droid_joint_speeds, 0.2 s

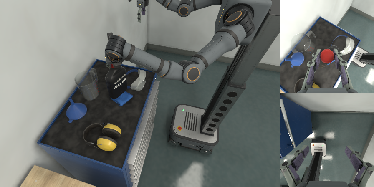R joints 56 0 60 0 -116 0, 641 -213 1141, 0 0 -100, 0 -100 0, 106. L joints 46 45 70 69 -105 -58, 596 426 1229, 33 -47 -82, -82 -58 0, 37. Torso joints 878. Camera 284 1013 1789, 18 -61 -77, -96 -29 0

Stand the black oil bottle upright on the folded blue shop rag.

[-0.01, 0.00, 0.02, 0.00, -0.01, 0.00, 0.00, -0.03, 0.02, 0.03, 0.03, 0.01, 0.01, 0.99, 0.000]
